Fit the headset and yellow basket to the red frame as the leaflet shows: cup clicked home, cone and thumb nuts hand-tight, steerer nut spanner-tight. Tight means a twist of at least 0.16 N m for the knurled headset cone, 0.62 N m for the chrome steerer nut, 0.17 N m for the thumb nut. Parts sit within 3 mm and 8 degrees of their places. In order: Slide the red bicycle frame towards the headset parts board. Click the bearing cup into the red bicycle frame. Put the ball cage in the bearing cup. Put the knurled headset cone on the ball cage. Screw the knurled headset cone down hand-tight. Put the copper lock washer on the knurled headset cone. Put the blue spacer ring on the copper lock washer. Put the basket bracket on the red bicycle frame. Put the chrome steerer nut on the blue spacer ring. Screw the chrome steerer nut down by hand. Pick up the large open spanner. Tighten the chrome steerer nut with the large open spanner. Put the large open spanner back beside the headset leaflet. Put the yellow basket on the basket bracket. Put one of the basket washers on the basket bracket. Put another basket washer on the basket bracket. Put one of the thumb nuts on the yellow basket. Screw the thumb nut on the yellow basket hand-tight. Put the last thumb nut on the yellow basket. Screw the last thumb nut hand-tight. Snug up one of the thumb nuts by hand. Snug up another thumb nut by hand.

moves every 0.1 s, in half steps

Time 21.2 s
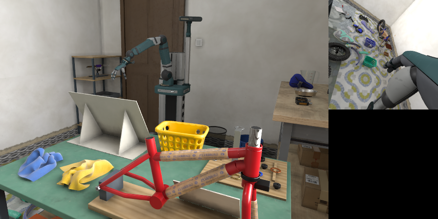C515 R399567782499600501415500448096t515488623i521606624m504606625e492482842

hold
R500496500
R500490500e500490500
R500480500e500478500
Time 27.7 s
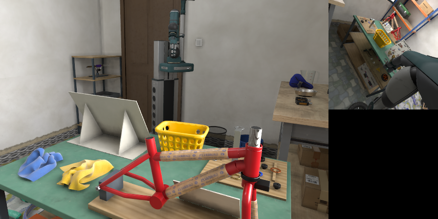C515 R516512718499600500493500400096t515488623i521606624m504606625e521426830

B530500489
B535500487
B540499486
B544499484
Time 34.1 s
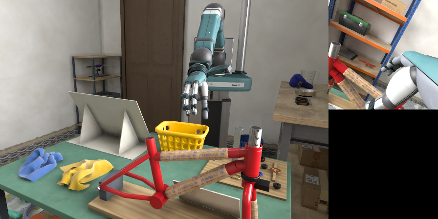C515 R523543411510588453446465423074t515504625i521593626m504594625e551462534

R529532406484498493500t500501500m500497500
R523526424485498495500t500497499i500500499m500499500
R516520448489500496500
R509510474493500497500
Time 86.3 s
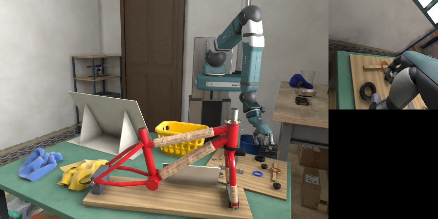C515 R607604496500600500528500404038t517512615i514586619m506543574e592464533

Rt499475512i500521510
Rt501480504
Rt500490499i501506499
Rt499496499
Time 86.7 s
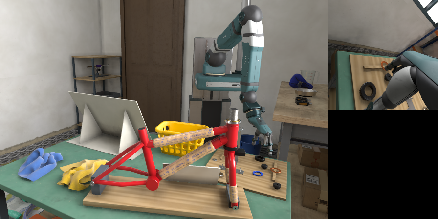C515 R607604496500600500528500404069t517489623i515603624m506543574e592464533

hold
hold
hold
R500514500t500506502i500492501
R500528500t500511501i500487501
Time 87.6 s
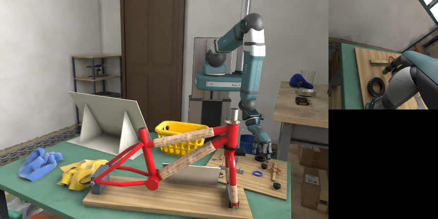C515 R607614496500600500528500404046t515505625i515587626m506543574e594473528

R498516500t500505500i500496500
Rt500503500i500496500
Rt500503500
Rt500502500i500498500m500500499
Rt500507500i500493500m500500497
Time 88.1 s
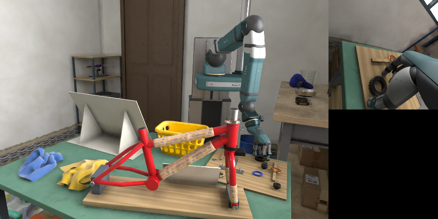C515 R607615496500600500528500404038t515510625i515585626m506543574e594475527

Rt501512499i501488499
Rt500513499i501487499m500500497
Rt500513498i501487498m500500497
Rt500511498i501489498m500500497
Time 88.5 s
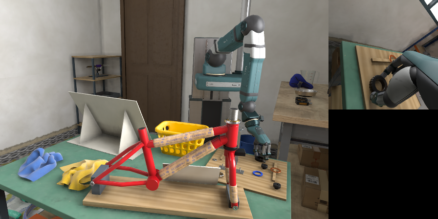C515 R607615496500600500528500404022t515522624i516574625m506543570e594475527

Rt501510498i501488498m500500497
Rt501510498m500500497
Rt501510498i501488498m500500497
Rt501511498m500500497
Rm500500497
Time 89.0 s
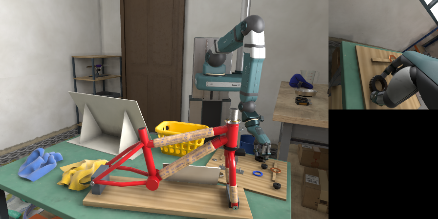C515 R607615496500600500528500404021t516522624i516573625m506543566e594475527

R500498500
R500482500
R500460500m500501499
R500432500
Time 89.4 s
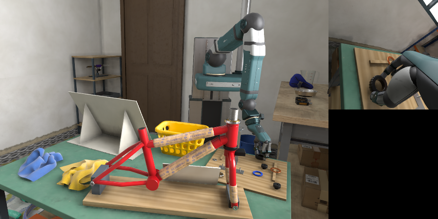C515 R607612496500600500528500404022t516522624i516573625m506544564e593471529

R500412500
R497400496
R492396491500502500500
R481398477500506500500
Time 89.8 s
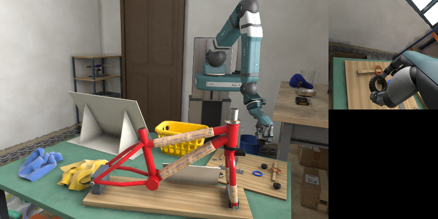C515 R606592495500600500528500404022t516522624i516573625m506544563e589453541

R469408461502510500500
R456420446502514500500
R448430435500516500500
R442440430500516500500
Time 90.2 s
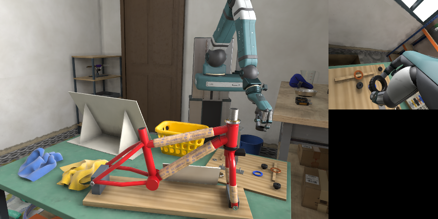C515 R598574485500600500519500402022t516522624i516573625m506544563e582443551

R440442427500516500500
R439442425500514500500
R438444427500514500500
R438444429500514500500
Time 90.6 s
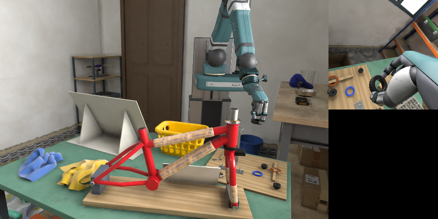C515 R586562470500600501508501400022t516522624i516573625m506544563e576441553

R438442427498512500500
R438442427498512500500
R438444427500512500500
R440444429500510500500
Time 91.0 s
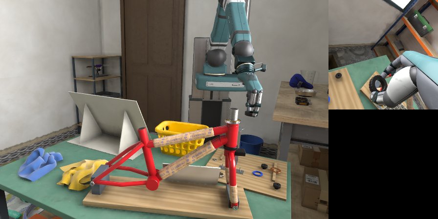C515 R574550455500600501498501400022t516522624i516573625m506544563e571441551

R440444429500510500500
R438442427498510500500
R438444427498510500500
R440444427498508500500
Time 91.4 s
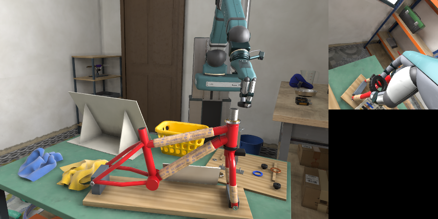C515 R562538440500600500491500400022t516522624i516573625m506544563e567445547

R440444429500508500500
R443444432500508500500
R444448436498508500500
R456460448
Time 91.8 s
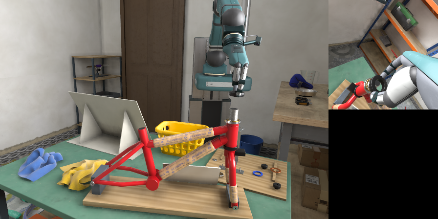C515 R550527425500600501485501401022t516522624i516573625m506544563e563453539

R467470462498504500500
R482484481
hold
hold
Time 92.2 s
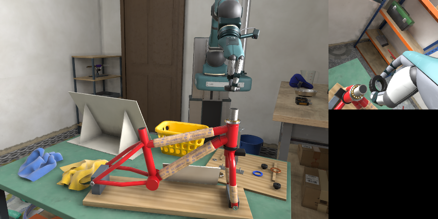C515 R545523420500600500483500401022t516522624i516573625m506544563e561458536

hold
R505514497
R509528496500498500500
R512544498
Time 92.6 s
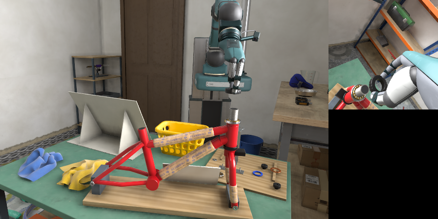C515 R546526420500600500484500401022t516522624i516573625m506544563e561458535

R510550498500498500500
R506544499
R502532500
R500516500
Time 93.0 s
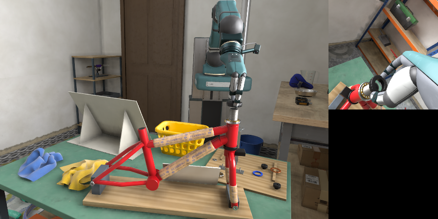C515 R548535419500600500485500401022t516522624i516573625m506544563e561461533

hold
R500500502
hold
hold
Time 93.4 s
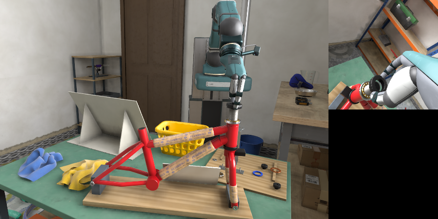C515 R548536420500600500485500401022t516522624i516573625m506544563e561461533

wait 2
R500502500
R500506500
R500508500
R500510500
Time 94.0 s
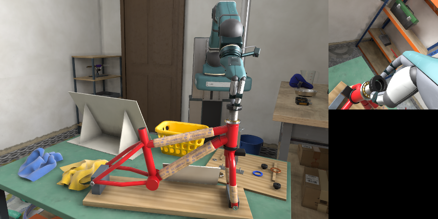C515 R548537420500600500485500401022t516522624i516573625m506544563e561461533

R498510500
R498510500
R500510500
R500510500
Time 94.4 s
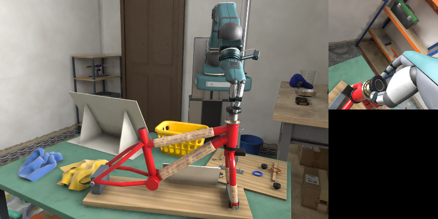C515 R548539420500600500485500401022t516522624i516573625m506544563e561462533

R500510500
R500510500
R500510500
R500512500
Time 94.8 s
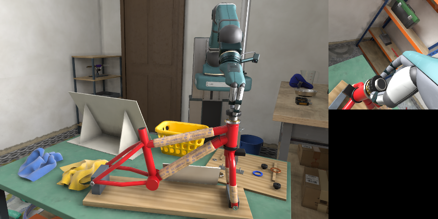C515 R548541420500600500485500401022t516522624i516573625m506544563e561462532

R500510500
R500510500
R500510500
hold
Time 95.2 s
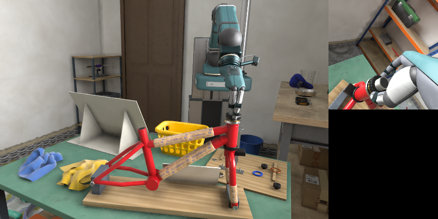C515 R548544420500600500485500401022t516521624i516573625m506544563e561463532

hold
Rt501509499i500492499
Rt500503500i500497500
Rt500499500i500501500
Rt500497500i500503500
Rt500496500i500504500
hold
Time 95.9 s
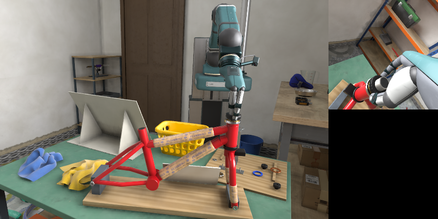C515 R548544420500600500485500401027t516518624i515576625m506544563e561463532

Rt500497500m500500502
Rt500497500i500501500m500499506
Ri500502500m500500506
Rm500500506
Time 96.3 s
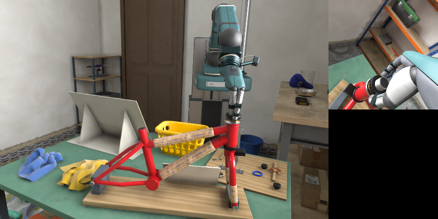C515 R548544420500600500485500401031t515515624i515578625m506544568e561463532

Rm500500506
hold
R500500498
hold
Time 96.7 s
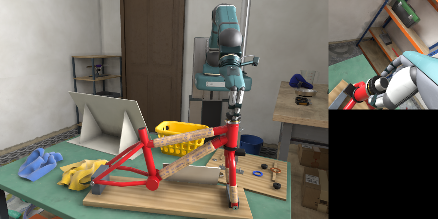C515 R548544419500600500485500401032t515515624i515579625m506543574e561463531

hold
R500498500
hold
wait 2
Rt500505500i500495500
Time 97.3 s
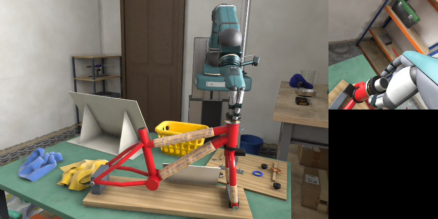C515 R548544419500600500485500401032t515515624i515579625m506544574e561463531

hold
Rt500505500
Rt500504500i500496500
Rt500499500i500496500
hold
Rt500502500i500499500
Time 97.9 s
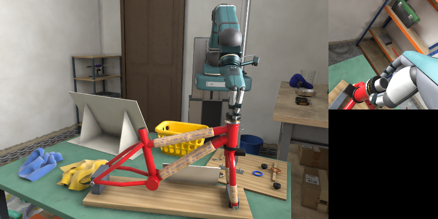C515 R548544419500600500485500401024t516519624i515573625m506543574e561463531

Rt500507499i500495499m500500499
Rt501511498i501492498m500500497
Rt500511498i501491498
Ri501490498m500500497
Rm500500497
Rm500500497
Rm500500497
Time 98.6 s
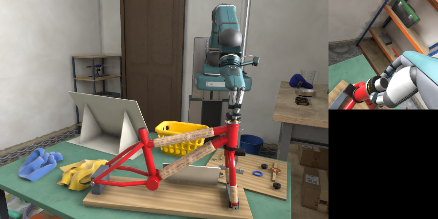C515 R548544419500600500485500401023t515520624i515572625m506544568e561463531

hold
Rm500500497
hold
hold
Rm500501498
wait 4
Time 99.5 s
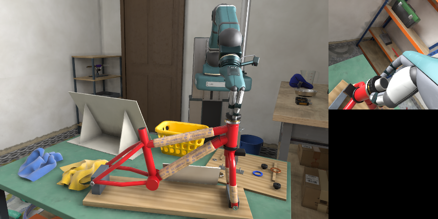C515 R548544419500600500485500401023t515520624i515572625m506545564e561463531

Rt501505499i501495499m500500501
Rt500496500i500504500m500500502
Rt498495500i502505500m500500503
Rt491497500i508503500m500500503
Rt484502500i515498500m500500503
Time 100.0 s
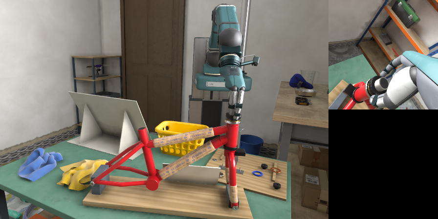C515 R548544419500600500485500401029t511516624i520576625m506545567e561463531

Rt481507500i518493500
Rt487509500i513491500m500500502
Rt496511500i504490499
Rt505513500i496488498
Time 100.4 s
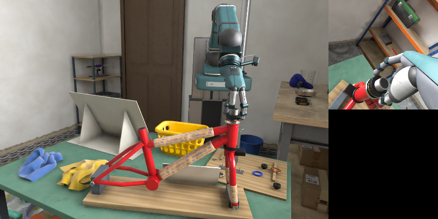C515 R548544419500600500485500401014t496526624i535565625m506545569e561463531

Rt509514499i493487497m500500501
Rt510508500i493491498
Rt510507500
Rt511507500i492493498
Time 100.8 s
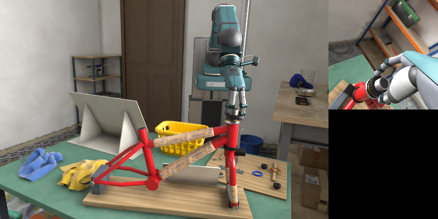C515 R548544419500600500485500401014t498526624i532565625m506545570e561463531

Rt512507499i491493497
Rt514508498i490493497m500500501
Rt515509498i490492497
Rt515510497i491491497
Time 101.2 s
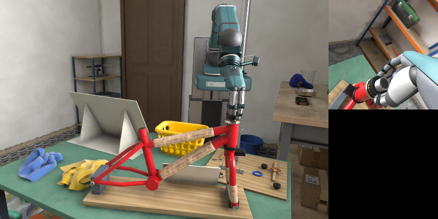C515 R548544419500600500485500401022t507520625i522570625m506544571e561463531

Rt513512497i492490497
Rt511513497
Rt505500500i496501500
Rt503497500i498504501
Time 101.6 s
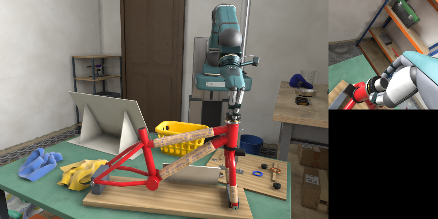C515 R548544419500600500485500401025t516519624i514573625m506545571e561463531

Rt501496500i499504500
Rt495497500i505503500
Rt486501500i513499500
Rt480506500i520494500
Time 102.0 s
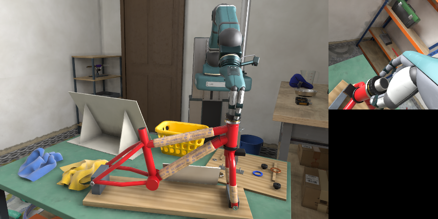C515 R548544419500600500485500401029t509516625i522575625m506545571e561463531

Rt481509500i518492500
Rt491510500i509491499
Rt501512500i499489499
Rt508514499i493487497
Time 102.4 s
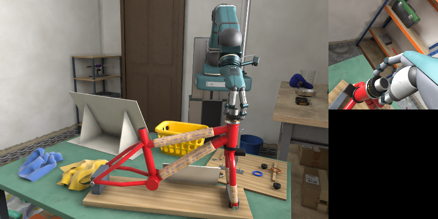C515 R548544419500600500485500401013t496526625i534565625m506545571e561463531

Rt511510500i493490498
Rt511508500
Rt512507500i493492498
Rt512508499i492492497
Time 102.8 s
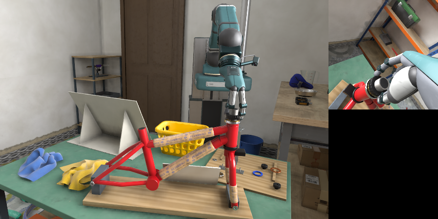C515 R548544419500600500485500401016t499525625i532566625m506545571e561463531

Rt513508498i490493497
R500500500t514509498i490492497
Rt515510498i490491497
Rt514512497i492490497
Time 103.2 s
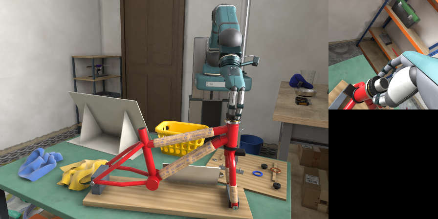C515 R548544419500600500485500401023t510520625i520570625m506545571e561463531

Rt512513497i494489497
Rt506501499i495501500
Rt504498499i498503500
Rt502496500i499505500
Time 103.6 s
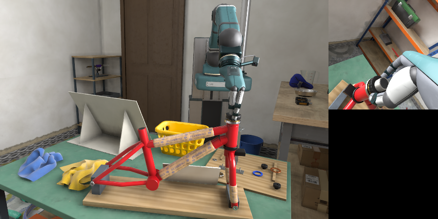C515 R548544419500600500485500401025t516518624i514573625m506545571e561463531

Rt498497500i502504500
Rt489499500i510501500
Rt481504500i517496500
Rt479508500i519492500
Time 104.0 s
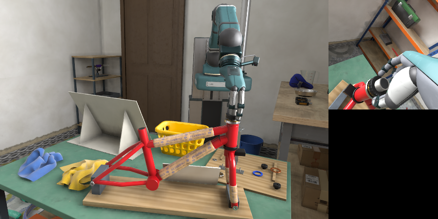C515 R548544419500600500485500401027t504517624i527574625m506545571e561463531

Rt487510500i513491500
Rt498512500i503490499
Rt506513500i495488498
Rt509513499i492488497
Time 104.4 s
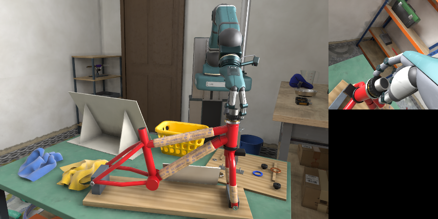C515 R548544419500600500485500401012t496527625i534564625m506545571e561463531

Rt510508500i494491498
Rt511507500i494492498
Rt512507499i493493497
Rt513507499i491493497
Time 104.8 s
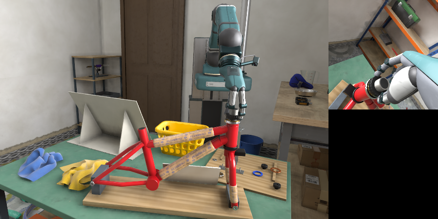C515 R548544419500600500485500401015t499525625i531565625m506545571e561463531

Rt514508498i490493497
Rt515509498i490493497
Rt515511497i491491497
Rt513512497i492490497
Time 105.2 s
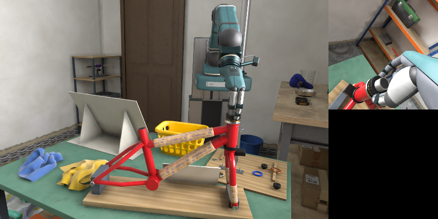C515 R548544419500600500485500401023t511520624i519571625m506545571e561463531

Rt511513497i496489498
Rt505499500i497502501
Rt503496500i499505501
Rt500496500i500505500
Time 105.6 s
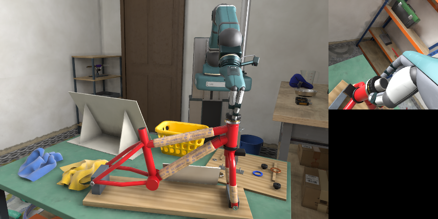C515 R548544419500600500485500401027t518517624i514574626m506545571e561463531

Rt492498500i506503500
Rt484502500i515498500
Rt479507500i519493500
Rt484509500i516491499
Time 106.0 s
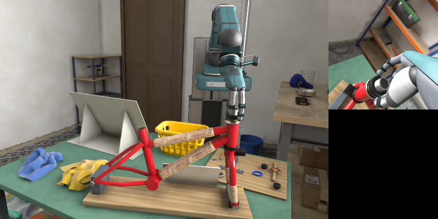C515 R548544419500600500485500401024t500519625i531572626m506545571e561463531

Rt493510500i507490499
Rt503512499i498489498
Rt508514499i493487497
Rt510509500i493490498
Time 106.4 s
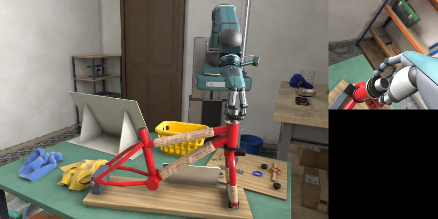C515 R548544419500600500485500401013t496526624i534564625m506545571e561463531

Rt511508500i493491498
Rt511508500i492492498
Rt512508499i491493497
Rt513509498i490493497
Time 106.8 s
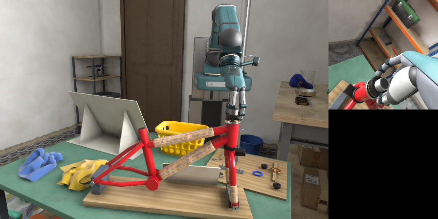C515 R548544419500600500485500401019t501522625i529568625m506545571e561463531

Rt515510498i490492497
R498500500t515511497i491491497
Rt513513497i492490497
Rt511514497
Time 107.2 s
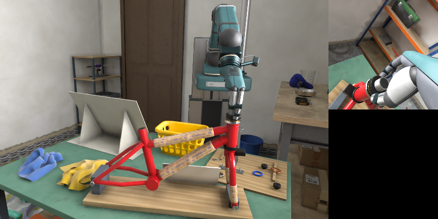C515 R548544419500600500485500401024t514519625i517571625m506545571e561463531

Rt505501500i496501500
Rt502498499i498504500
Rt501496499i499505500
Rt496497500i503503500
